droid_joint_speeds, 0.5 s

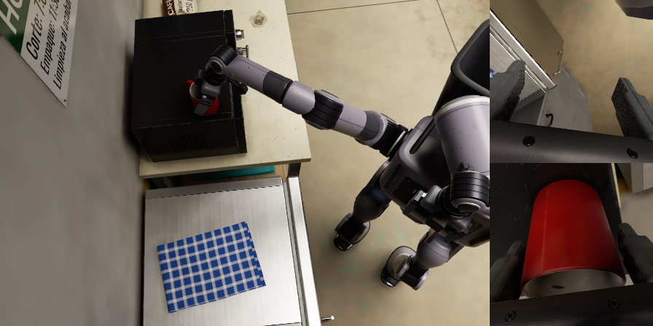R joints 143 20 95 65 45 69 153, 306 -727 1204, 21 -35 -91, 85 53 -1, 94. L joints 159 0 -107 68 -21 105 -114, 279 -16 1312, 0 0 -100, 0 100 0, 94. Torso joints 374. Camera 716 -136 2242, -28 -30 -91, -64 76 -6

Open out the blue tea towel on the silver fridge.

[0.18, -0.08, -0.09, -0.35, -0.16, 0.41, -0.02, 0.00, 0.00, 0.00, 0.00, 0.00, 0.00, 0.00, 0.00, 0.00, 0.000]
